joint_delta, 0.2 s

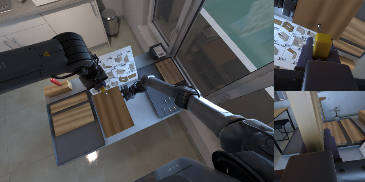R joints 37 13 -63 38 -50 56 -1, 467 38 207, 0 100 2, 100 0 0, 20. L joints 116 12 -121 100 -62 21 10, 469 55 434, 0 1 -100, -23 97 1, 26. Torso joints 657. Base. Camera 209 -21 963, 30 -13 -94, -40 -92 0

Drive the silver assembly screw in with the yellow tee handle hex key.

R496503510511496484502480 L500491485503512496419475 B500500500
